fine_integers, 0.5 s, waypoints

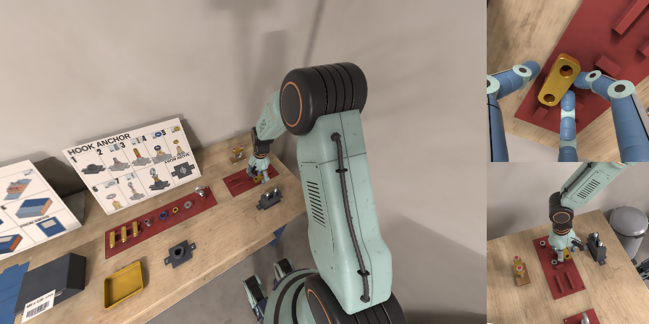R 453 -82 31, 0 0 -100, 99 15 0, 34, tips 0 -43 147, 13 8 147, -13 8 147. Base. Camera 46 178 675, 60 -27 -75, -41 -91 0
45340,-8239,3107,-20411,-23860,-19,3351,0,-4319,14691,1336,784,14652,-1339,796,14666,0,0,0

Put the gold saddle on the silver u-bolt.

45333,-8238,3124,-20411,-23858,-16,1023,0,-2246,14554,1323,777,14652,-1339,761,14664,-65,-6,0
